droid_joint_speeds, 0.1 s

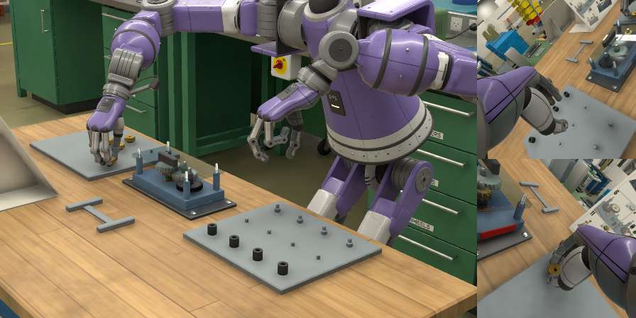R joints 116 61 -103 105 68 -42 29, 554 -212 31, 1 1 -100, 90 43 1, 18, tips 15 28 125, 23 62 126, 6 62 126, -10 41 59. L joints 106 80 -66 122 83 -65 19, 472 271 163, 1 0 -100, -91 42 -1, 36, tips 15 -21 124, 24 -72 125, 6 -72 125, -10 -40 67. Torso joints 404. Base. Camera 1408 1310 662, -59 -73 -34, -78 63 1

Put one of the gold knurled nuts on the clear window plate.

[0.23, 0.05, 0.17, 0.12, 0.26, -0.33, -0.09, 0.96, 0.000, 0.000, 0.000, 0.000, 0.000, 0.000, 0.000, 0.000, 0.000, 0.000, 0.000, 0.000, 0.00, 0.00, 0.00, 0.00, 0.00, 0.00, 0.00, 0.62, 0.000, 0.000, 0.000, 0.000, 0.000, 0.000, 0.000, 0.000, 0.000, 0.000, 0.000, 0.000, 0.000, 0.000, 0.000, 0.00]
